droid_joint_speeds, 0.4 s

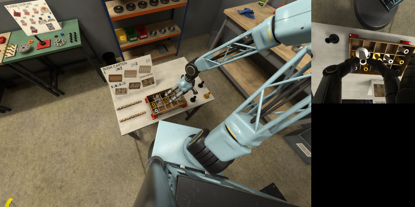R joints 36 28 56 139 -41 32 -75, 454 108 178, -3 4 -100, -63 78 5, 18, tips 0 -21 175, 30 126 156, 0 19 177, -30 128 154. Torso joints 557. Base. Head 13 65. Camera 0 216 886, 42 9 -90, 22 -98 0

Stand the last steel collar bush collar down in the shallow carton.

[-0.34, 0.11, -0.25, 0.13, -0.33, -0.20, 0.15, 0.98, 0.000, 0.000, 0.000, 0.000, 0.000, 0.000, 0.000, 0.000, 0.000, 0.000, 0.000, 0.000, 0.000, 0.000, 0.000, 0.000, 0.00, 0.00]
